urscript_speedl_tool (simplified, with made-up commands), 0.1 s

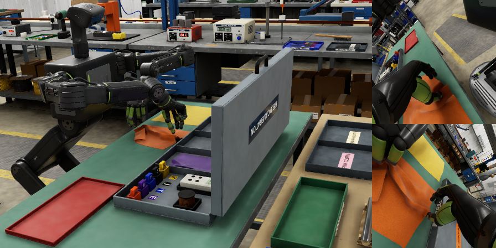R -71 626 1685, 17 98 -4, 44 -4 90, 32, tips 16 26 124, 24 73 126, 6 73 125, -10 41 66, -21 39 59. L -234 626 1780, -1 100 -2, 45 2 89, 45, tips 15 -17 124, 23 -76 125, 6 -77 125, -10 -41 64, -21 -39 59. Base. Camera 679, -2 34 94, 100 5 0

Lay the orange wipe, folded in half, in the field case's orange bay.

right: speedl(in_tool([0.000, 0.000, 0.000, 0.00, 0.00, 0.00]), a=5)
right: rq_move(135)
right: set_thumb([0.000, 0.000, 0.000])
right: set_index([0.000, 0.000, 0.000])
right: set_middle([0.000, 0.000, 0.000])
right: set_ring([0.000, 0.000, 0.000])
right: set_little([0.000, 0.000, 0.000])
left: speedl(in_tool([0.000, 0.000, 0.000, 0.00, 0.00, 0.00]), a=5)
left: rq_move(134)
left: set_thumb([0.000, 0.000, 0.000])
left: set_index([0.000, 0.000, 0.000])
left: set_middle([0.000, 0.000, 0.000])
left: set_ring([0.000, 0.001, 0.010])
left: set_little([0.000, 0.000, 0.000])
set_base([0.000, 0.000, 0.00])
